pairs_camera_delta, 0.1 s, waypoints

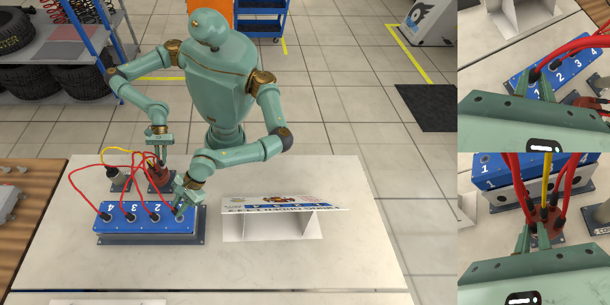R -294 36 936, -1 98 20, -100 -1 -2, 15. L -178 197 734, -49 80 35, -71 -60 38, 20. Base. Camera 957, 1 -54 -84

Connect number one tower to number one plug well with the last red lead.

R: position x=+0 y=-1 z=-2 rotation rx=-0.1 ry=-0.1 rz=+0.0 grip=-15 | L: position x=+0 y=+2 z=+3 grip=-20 | base forward=+0 left=+0 turn_left=+0.0
